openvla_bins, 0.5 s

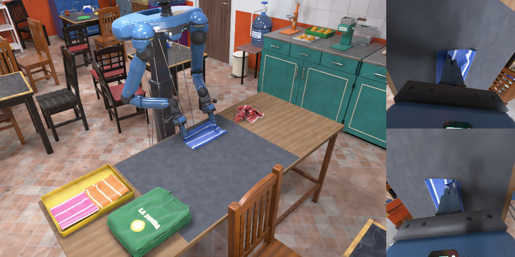R -56 42 1970, 35 93 14, -52 6 85, 3. L 146 -49 2096, 35 93 13, 51 -7 -86, 3. Base. Camera 1981, -3 -83 -56

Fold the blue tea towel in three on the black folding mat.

127 138 138 126 129 127 5 126 137 137 126 129 127 0 128 128 128
